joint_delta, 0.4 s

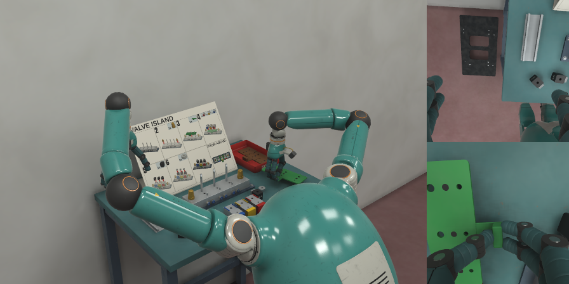R joints 125 93 -76 124 109 -92 -43, 425 -262 50, 0 1 -100, -23 97 0, 6, tips 0 -12 145, 12 11 146, -12 11 146. L joints 169 86 -104 84 -61 115 -57, 470 346 261, 0 0 -100, 0 -100 0, 126, tips 0 75 145, 12 -74 147, -12 -74 147. Torso joints 322. Base. Camera -750 920 1007, 72 -54 -44, -61 -79 -3

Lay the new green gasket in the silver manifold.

R551473538457551427402494t500521489i500484493m500485493 L500500500501500500500500 B500500500
